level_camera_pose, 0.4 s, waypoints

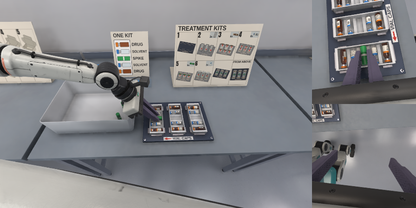R 362 165 84, 0 100 0, 98 0 -17, 128. L -3 444 278, 52 86 2, 3 0 -100, 14. Base. Head 10 52. Camera 487, 0 79 61, 100 0 0
R591541271500600500598500483128 L499611320552586502503500400014 B500500500 E500500

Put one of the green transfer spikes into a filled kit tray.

L499611320552586502503500400029
